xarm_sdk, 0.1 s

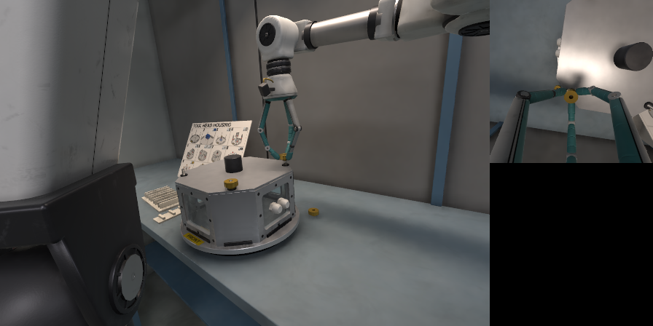R 446 -273 189, 0 0 -100, 91 42 0, 23, tips 0 -18 199, 15 8 199, -16 10 199. Base. Camera -143 -169 328, 97 1 -25, -2 -99 -10
arm.set_servo_cartesian([445.8, -273.0, 189.3, -180.0, 0.3, 114.6])
arm.set_gripper_position(110)
arm.move_thumb(0.0, -17.9, 198.7)
arm.move_index(14.5, 8.3, 199.0)
arm.move_middle(-15.8, 9.7, 198.7)
base.move(0.0, 0.0, 0.0)

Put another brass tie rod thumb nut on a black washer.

arm.set_servo_cartesian([445.8, -273.2, 183.0, -179.9, 0.2, 112.1])
arm.set_gripper_position(40)
arm.move_thumb(0.0, 1.7, 192.3)
arm.move_index(-12.5, -6.2, 187.0)
arm.move_middle(11.5, -8.0, 185.1)
base.move(0.0, -0.1, 0.0)
